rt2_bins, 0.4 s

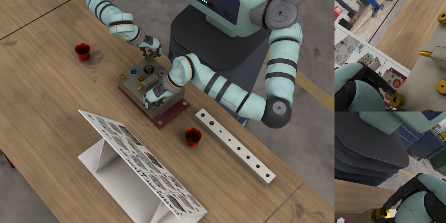R 333 -83 925, 0 0 -100, -68 73 0, 8, tips 13 23 105, 14 52 105, 6 37 63. L 478 58 921, 0 0 -100, -91 42 0, 13, tips 12 -21 104, 13 -58 105, 5 -36 62. Base. Camera 1057 512 2143, -42 -29 -86, -65 76 6

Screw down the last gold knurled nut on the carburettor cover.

0 128 128 128 128 128 128 218 118 129 128 137 127 128 128 128 128 128 128 128 128 128 128 214 128 128 128 128 128 128 128 128 128 128 128 128
